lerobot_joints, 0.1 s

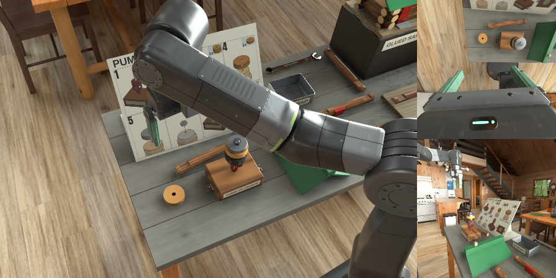R joints -39 20 51 0 109 39, 461 236 359, 0 0 -100, 0 -100 0, 110. Torso joints 355. Base. Camera 28 433 952, 52 -30 -80, -49 -87 1
{"j1.pos": -38.7, "j2.pos": 20.5, "j3.pos": 51.0, "j4.pos": 0.0, "j5.pos": 108.6, "j6.pos": 38.6, "grip.pos": 100, "t1.pos": 355.0, "forward.pos": 0.0, "left.pos": 0.0, "turn_left.pos": 0.0}

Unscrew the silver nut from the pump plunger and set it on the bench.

{"j1.pos": -38.7, "j2.pos": 20.5, "j3.pos": 51.0, "j4.pos": 0.0, "j5.pos": 108.6, "j6.pos": 38.7, "grip.pos": 100, "t1.pos": 355.0, "forward.pos": 8.8, "left.pos": -25.3, "turn_left.pos": 1.8}
